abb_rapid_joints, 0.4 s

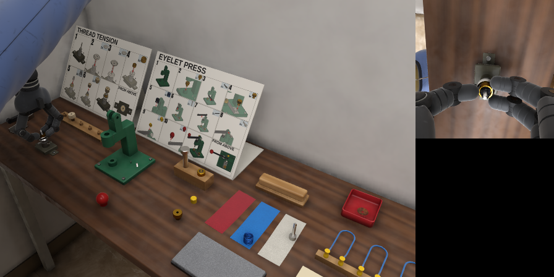R joints 113 -14 -116 101 -54 19 -159, 536 307 55, -5 0 -100, 100 6 -5, 14, tips 0 -20 159, 15 17 160, -15 17 160. Torso joints 633. Base. Camera 103 -750 763, 63 51 -58, 63 -78 0
MoveAbsJ [113.1,-13.9,-115.9,100.8,-53.9,18.9,-158.6], vmax, fine, tool0;
g_MoveTo 14.1;
Set_thumb [0.0,-19.9,158.6];
Set_index [15.2,16.9,160.4];
Set_middle [-15.2,16.6,160.1];
Set_torso [633.1];
Set_base [0.0,0.0,0.0];

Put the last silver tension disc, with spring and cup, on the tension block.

MoveAbsJ [112.8,-14.0,-116.1,100.7,-53.8,18.6,-158.6], vmax, fine, tool0;
g_MoveTo 10.7;
Set_thumb [0.0,-17.9,157.6];
Set_index [15.2,15.3,159.3];
Set_middle [-15.2,15.3,159.6];
Set_base [0.0,0.1,0.0];
